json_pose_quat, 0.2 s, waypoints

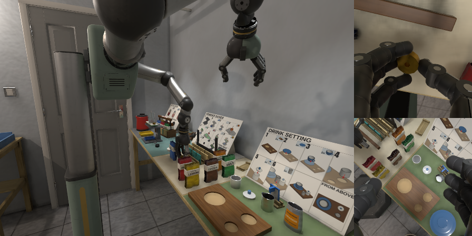R 415 -424 1321, 45 45 -77, 71 -71 0, 79, tips 0 -49 145, 23 47 146, 0 47 147, -23 48 147. L 414 -3 877, -1 5 -100, 13 -99 -5, 21, tips 0 14 143, 23 -9 144, 0 -25 148, -23 -7 143. Base. Camera -33 -860 1296, 42 89 -19, 90 -43 -1
{"right": {"position": [0.415, -0.424, 1.321], "rotation": [0.131, -0.869, -0.359, -0.314], "gripper": 0.079, "thumb": [0.000, -0.049, 0.145], "index": [0.023, 0.047, 0.146], "middle": [0.000, 0.047, 0.147], "ring": [-0.023, 0.048, 0.147]}, "left": {"position": [0.414, -0.003, 0.877], "rotation": [0.027, -0.998, -0.063, 0.002], "gripper": 0.021, "thumb": [0.000, 0.014, 0.143], "index": [0.023, -0.009, 0.144], "middle": [0.000, -0.025, 0.148], "ring": [-0.023, -0.007, 0.143]}, "base": [0.000, 0.000, 0.000]}

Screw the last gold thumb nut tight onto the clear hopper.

{"right": {"rotation": [0.130, -0.869, -0.359, -0.314], "ring": [-0.023, 0.047, 0.147]}, "left": {"position": [0.414, -0.003, 0.879], "rotation": [0.029, -0.998, -0.064, 0.003], "gripper": 0.006, "thumb": [0.000, 0.011, 0.142], "index": [0.023, -0.012, 0.145], "middle": [0.000, -0.008, 0.143], "ring": [-0.023, -0.011, 0.145]}}
